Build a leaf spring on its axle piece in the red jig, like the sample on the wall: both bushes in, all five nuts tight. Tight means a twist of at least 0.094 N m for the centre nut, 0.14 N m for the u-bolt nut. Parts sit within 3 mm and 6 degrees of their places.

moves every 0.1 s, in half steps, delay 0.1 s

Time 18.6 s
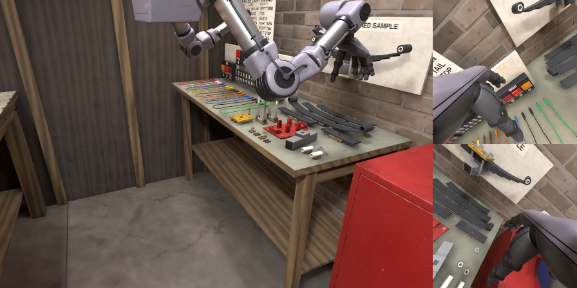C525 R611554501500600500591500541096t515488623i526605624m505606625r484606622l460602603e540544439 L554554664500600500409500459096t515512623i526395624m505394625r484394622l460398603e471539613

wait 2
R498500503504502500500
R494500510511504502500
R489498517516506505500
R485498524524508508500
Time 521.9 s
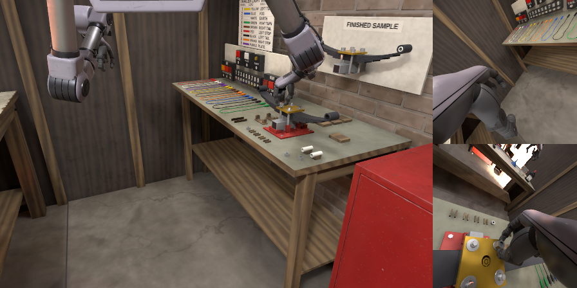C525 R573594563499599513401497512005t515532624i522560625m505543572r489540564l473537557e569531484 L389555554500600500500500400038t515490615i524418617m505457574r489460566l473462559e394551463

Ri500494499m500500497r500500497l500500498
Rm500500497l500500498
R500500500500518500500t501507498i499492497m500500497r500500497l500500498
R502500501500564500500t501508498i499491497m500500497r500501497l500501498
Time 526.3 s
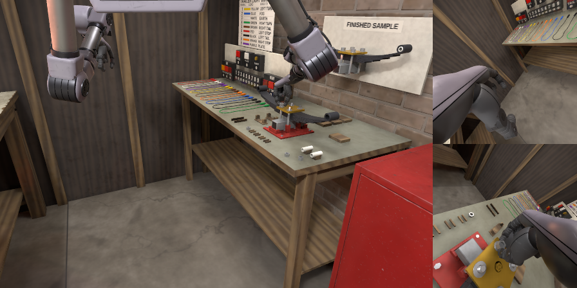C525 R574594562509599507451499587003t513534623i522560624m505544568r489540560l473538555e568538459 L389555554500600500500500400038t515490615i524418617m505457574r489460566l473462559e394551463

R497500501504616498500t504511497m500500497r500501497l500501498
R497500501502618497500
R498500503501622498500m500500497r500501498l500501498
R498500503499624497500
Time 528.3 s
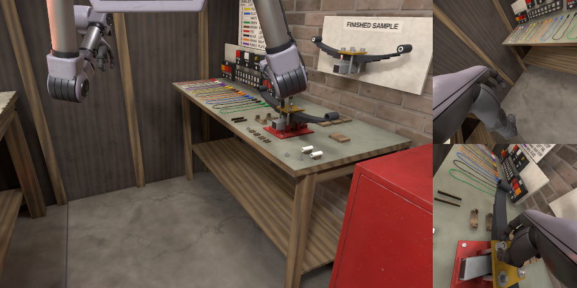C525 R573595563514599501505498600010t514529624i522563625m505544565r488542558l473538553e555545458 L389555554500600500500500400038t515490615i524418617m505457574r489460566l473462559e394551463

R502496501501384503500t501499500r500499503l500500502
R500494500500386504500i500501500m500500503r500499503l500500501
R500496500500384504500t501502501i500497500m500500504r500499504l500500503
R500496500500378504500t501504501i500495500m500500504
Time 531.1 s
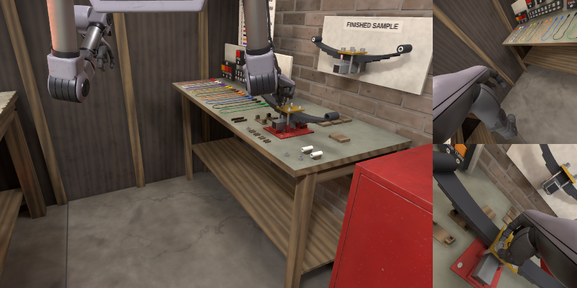C525 R573595562506599490595498531004t513533624i521559625m505545563r488543555l472540551e532548481 L389555554500600500500500400038t515490615i524418617m505457574r489460566l473462559e394551463

R496498502498574499500t501503499i500498499l500499500
R496498500498518499500t500499500i500501500l500499500
R497500498498450499500
R498500499498402499500t501499500
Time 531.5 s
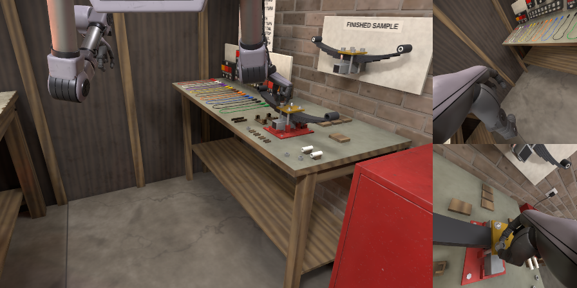C525 R573594562501599488600498490005t513532624i522560625m505545563r488543555l472539551e530545490 L389555555500600500500500400038t515490615i524418617m505457574r489460566l473462559e394551463

R502502497498380499500t501499500i500501500
R501500498500372500500t500496500i500503500
R501500498500372500500
R501500498502372501500
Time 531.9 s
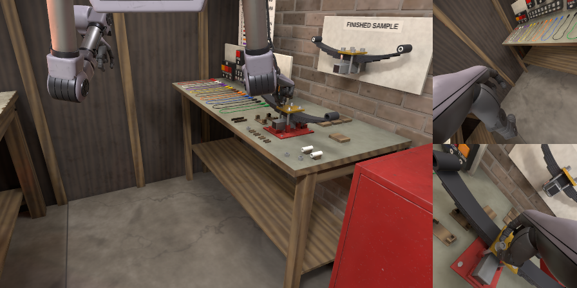C525 R573594562511599492571498571010t513529624i522563625m505545563r488543555l472539551e540550465 L389555554500600500500500400038t515490615i524418617m505457574r489460566l473462559e394551463

R503500499502376501500t501500500i500502500m500499505r500498504l500499503
R503498499502378501500t501500500m500498507r500497506l500499504
R502498501501380503500m500499509r500497507l500499505
R503498499501384503500i500501500m500500506r500499506l500499505
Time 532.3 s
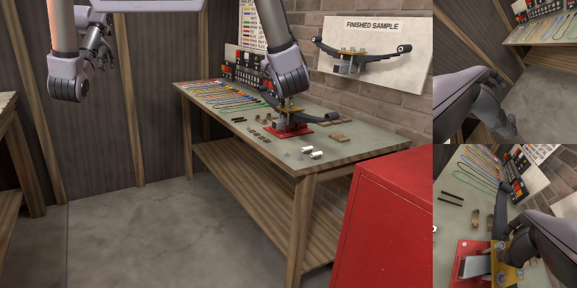C525 R573595562514599502501498600011t514528624i522565625m505543567r488541559l473539553e556545457 L389555554500600500500500400038t515490615i524418617m505457574r489460566l473462559e394551463

R502498501501384503500t501500501m500501504r500500504l500499504
R500498500500386504500t501499501m500500503r500501503l500499503
R499498502500380504500t501502500i500497500m500500502r500500502l500500502
R501496503500380504500t500505500i499496500
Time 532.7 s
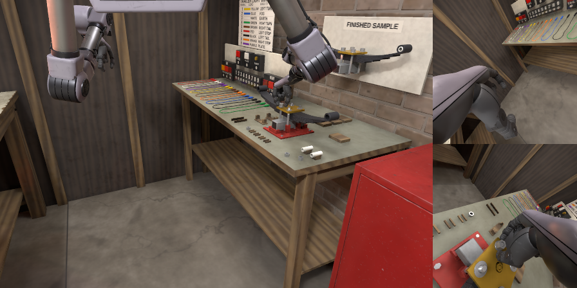C525 R573595563507599511421499561012t515527624i522565625m505543574r489540565l473537559e573533470 L389555554500600500500500400038t515490615i524418617m505457574r489460566l473462559e394551463

R496496502500406504500i500496500
R496496502498448503500t500504500i500501500
Ri500497499
Rt501507498i499492498m500500498r500500498l500500498
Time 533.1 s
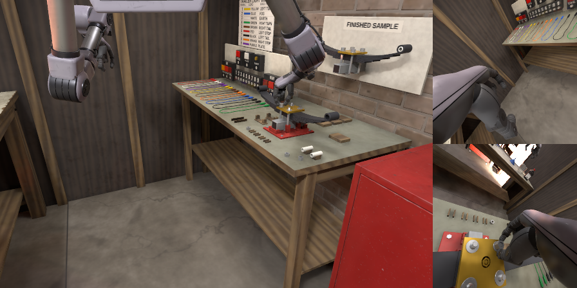C525 R573594563499599513401497511007t515532624i522563626m505543574r489540566l473538560e569531484 L389555555500600500500500400038t515490615i524418617m505457574r489460566l473462559e394551463

R500500500500532500500t501512496i499486496m500500497r500500497
R502500501500582500500t502513496i499487496m500500497l500500497
R502500497500614500500t502513496i499487496m500500497r500500497
R499500497502620501500i499487495m500500497r500500497l500500498
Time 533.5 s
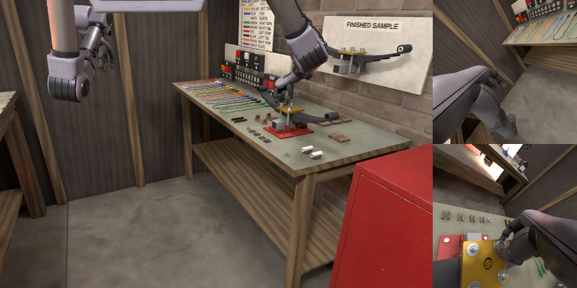C525 R573595563504599512411498546003t514534624i522560625m505543571r489540563l473538557e573533470 L389555554500600500500500400038t515490615i524418617m505457574r489460566l473462559e394551463

R497500498502616501500m500500497l500500498
R497498498503614499500t503513496m500500497r500500497l500500498
R497498501503618499500
R497500501504622498500i499488496m500500497r500501497l500501498
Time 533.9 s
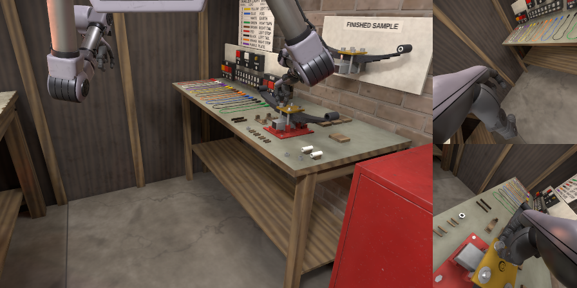C525 R574594562511599505473498596003t513533624i522559625m505544568r489540560l473538555e562542457 L389555554500600500500500400038t515490615i524418617m505457574r489460566l473462559e394551463

R499500502502626497500
R497500501501626498500t504513496m500500497r500501498l500501498
R498500503499626497500
R496500502499628497500
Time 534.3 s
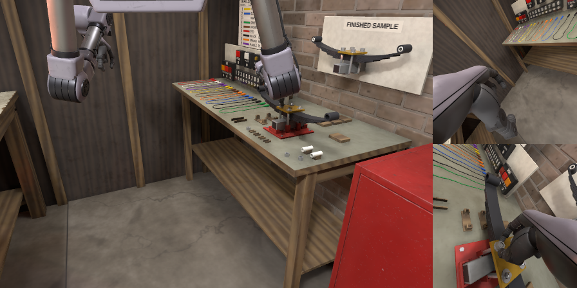C525 R574595562511599496547498588003t513534624i522559625m505544565r488541557l473539553e545549461 L389555554500600500500500400038t515490615i524418617m505457574r489460566l473462559e394551463

R496500502499626497500m500501499r500501499l500501499
R496500502499628497500
R498498503497614498500t503509497i499492497
R498498503497570498500t501502500i500498500m500499500r500499500l500499500
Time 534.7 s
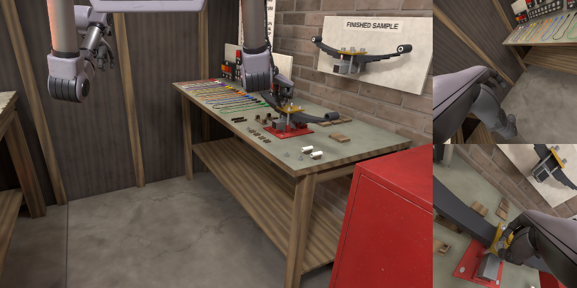C525 R573595562504599489598498518004t513533624i522559625m505544563r488542556l472539552e531548482 L389555554500600500500500400038t515490615i524418617m505457574r489460566l473462559e394551463

Rt500499500i500501500m500499501r500499501l500499501
hold
R499500502500502500500t501499500i500501500
Rt501499500
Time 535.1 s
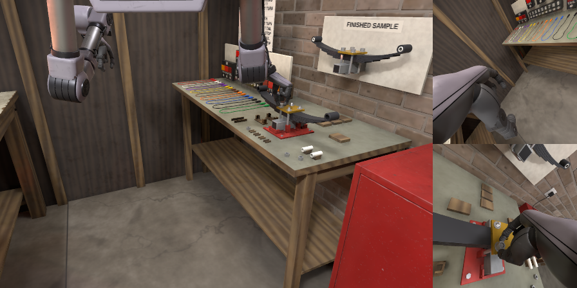C525 R573594562501599487599497488006t512532624i522561626m505543564r488541557l473539552e530544491 L389555554500600500500500400038t515490615i524418617m505457574r489460566l473462559e394551463

Rt501496500i500503500
Ri500503500
hold
R500496500500498500500t501499500m500500505r500499504l500499503
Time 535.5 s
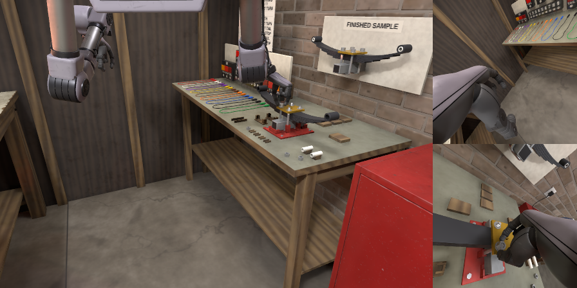C525 R573594562501599487599497487011t513528624i522564626m505543564r488541557l473539553e530544491 L389555554500600500500500400038t515490615i524418617m505457574r489460566l473462559e394551463

R496478500500490500500i500501500m500500506r500499506l500499505
R489462498500478500500m500500506
R478470501501456503500t501499500m500500505r500500505l500500504
R467488500500434504500m500500504
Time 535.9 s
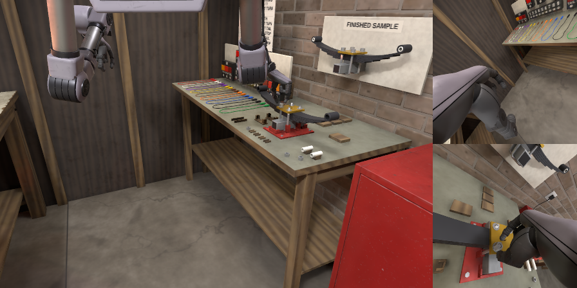C525 R571589562502599488600497498012t514528624i522565626m505543570r489540563l473538557e529546487 L389555555500600500500500400038t515490615i524418617m505457574r489460566l473462559e394551463

R461498499500424504500r500500503
R462500497501422506500l500500501
R463500498501422506500m500500501
R465502499501420506500
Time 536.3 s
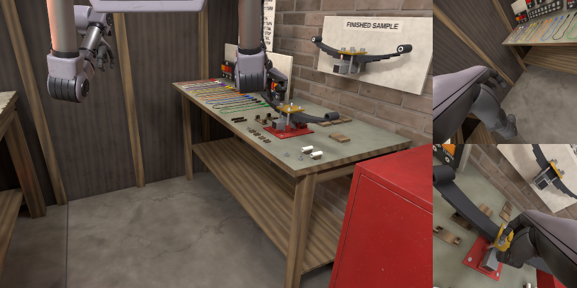C525 R564589562505599489587501549013t515527624i522565626m505543574r489540566l473538559e528550473 L389555555500600500500500400038t515490615i524418617m505457574r489460566l473462559e394551463

R464502501503422507500
R464502501503422507500
R463502498503420507500
R463504498500422507500i500501500
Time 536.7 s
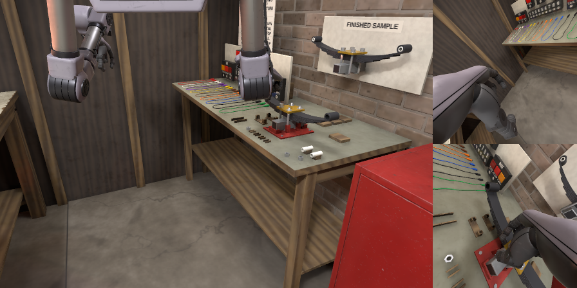C525 R556589562507600494547503588012t515527624i522565626m505543574r489540566l473538560e532551463 L389555554500600500500500400038t515490615i524418617m505457574r489460566l473462559e394551463

R464502501500422507500
R463500503502422508500
R463500503502422508500
R464500501500422507500
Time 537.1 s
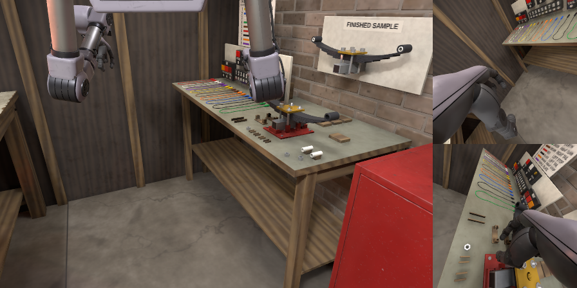C525 R548589562505600498492503600013t515527624i522566626m505543574r489540566l473538560e541550460 L389555554500600500500500400038t515490615i524418617m505457574r489460566l473462559e394551463

R463504503500422507500
R462514500500422507500
R465540499500430507500
R472570499500442507500
